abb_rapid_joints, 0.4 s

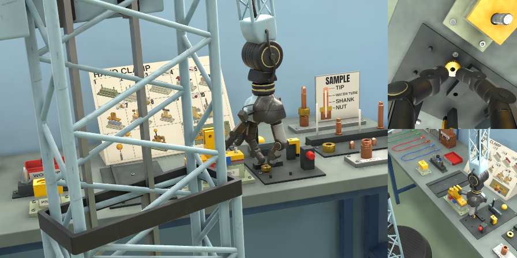R joints 72 74 -3 100 27 7 -109, 215 -563 43, 0 0 -100, 99 16 0, 9, tips 0 -17 176, 30 125 157, 0 15 178, -30 125 157. Torso joints 899. Camera -952 478 585, 79 -55 -28, -59 -81 -7
MoveAbsJ [71.9,73.5,-3.2,100.3,27.4,7.0,-109.0], vmax, fine, tool0;
g_MoveTo 9.1;
Set_thumb [0.0,-17.4,175.8];
Set_index [30.3,125.2,156.6];
Set_middle [0.0,15.0,178.0];
Set_ring [-30.3,124.6,156.9];
Set_torso [898.6];

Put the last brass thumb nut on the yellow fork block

MoveAbsJ [73.4,74.5,-2.8,99.8,26.5,6.4,-109.5], vmax, fine, tool0;
g_MoveTo 9.2;
Set_thumb [0.0,-17.8,176.4];
Set_index [30.3,125.2,156.7];
Set_middle [0.0,15.4,178.2];
Set_ring [-30.3,124.3,156.8];
